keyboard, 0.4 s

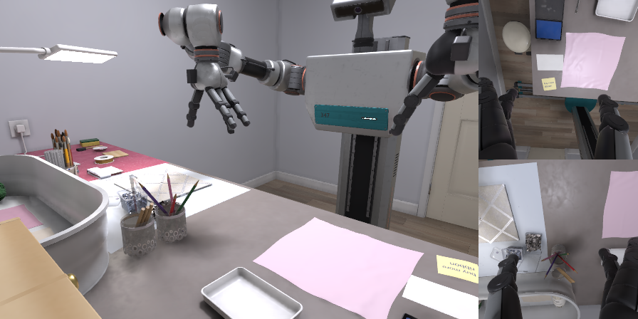R -76 113 738, 0 100 0, 74 0 -67, 126, tips 0 -76 145, 23 102 129, 0 74 147, -23 102 129. L 326 85 453, 0 100 0, -74 0 67, 126, tips 0 76 145, 23 -101 131, 0 -74 147, -23 -101 131. Base. Camera 373, 0 27 96, 100 1 0

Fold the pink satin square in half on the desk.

B 1 79 0.1
